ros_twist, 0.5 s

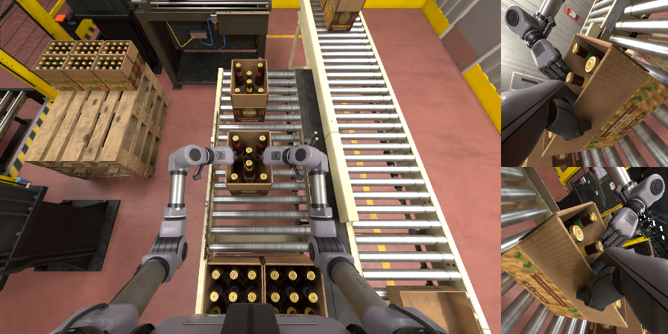R 527 -89 1180, 42 0 -91, -1 100 0, 0, tips 15 38 124, 21 53 126, 5 53 125, -11 53 122, -29 52 110. L 528 107 1180, 42 0 -91, 0 100 0, 0, tips 15 -42 123, 21 -57 125, 5 -58 125, -12 -58 122, -30 -58 109. Base. Head 0 69. Camera 216 0 1889, 36 0 -93, 0 -100 0

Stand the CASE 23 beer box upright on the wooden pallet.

right_twist: {linear: {x: 0.000, y: -0.001, z: 0.026}, angular: {x: 0.00, y: 0.00, z: 0.00}}
right_gripper: {position: 0.000}
right_thumb: {thumb_x: 0.000, thumb_y: 0.000, thumb_z: 0.000}
right_index: {index_x: 0.000, index_y: 0.000, index_z: 0.000}
right_middle: {middle_x: 0.000, middle_y: 0.000, middle_z: 0.000}
right_ring: {ring_x: 0.000, ring_y: 0.000, ring_z: 0.000}
right_little: {little_x: 0.000, little_y: 0.003, little_z: 0.000}
left_twist: {linear: {x: 0.000, y: 0.001, z: 0.027}, angular: {x: 0.00, y: 0.00, z: 0.00}}
left_gripper: {position: 0.000}
left_thumb: {thumb_x: 0.000, thumb_y: 0.000, thumb_z: 0.000}
left_index: {index_x: 0.000, index_y: 0.000, index_z: 0.000}
left_middle: {middle_x: 0.000, middle_y: 0.000, middle_z: 0.000}
left_ring: {ring_x: 0.000, ring_y: 0.000, ring_z: 0.000}
left_little: {little_x: -0.002, little_y: 0.000, little_z: 0.000}
cmd_vel: {linear: {x: 0.000, y: 0.000}, angular: {z: 0.000}}
head: {pan: 0.00, tilt: 0.00}
